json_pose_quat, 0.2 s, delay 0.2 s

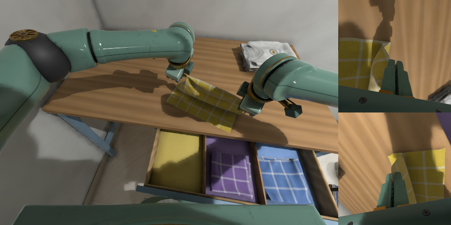R 458 -259 894, 38 -18 -91, -77 48 -42, 2. L 599 -47 894, 44 -11 -89, 76 -48 44, 2. Base. Head 0 57. Camera 172 0 1274, 54 0 -84, 0 -100 0
{"right": {"position": [0.458, -0.259, 0.894], "rotation": [0.127, -0.480, 0.850, -0.175], "gripper": 0.002}, "left": {"position": [0.599, -0.047, 0.894], "rotation": [0.165, 0.843, 0.484, 0.168], "gripper": 0.002}, "base": [0.000, 0.000, 0.000], "head": [-0.002, 0.996]}

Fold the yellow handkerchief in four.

{"right": {"position": [0.474, -0.269, 0.910], "rotation": [0.122, -0.477, 0.854, -0.169], "gripper": 0.000}, "left": {"position": [0.624, -0.063, 0.914], "rotation": [0.155, 0.846, 0.483, 0.164], "gripper": 0.000}}
